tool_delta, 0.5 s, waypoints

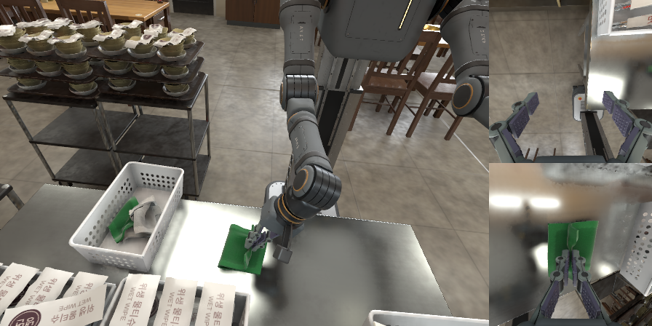R 50 532 333, -41 91 7, -89 -42 16, 4. L 532 402 240, 0 100 0, -100 0 10, 106. Camera 570, 4 66 75, 100 -6 0

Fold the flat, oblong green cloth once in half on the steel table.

R500494499499500500497 L500500500500500500500
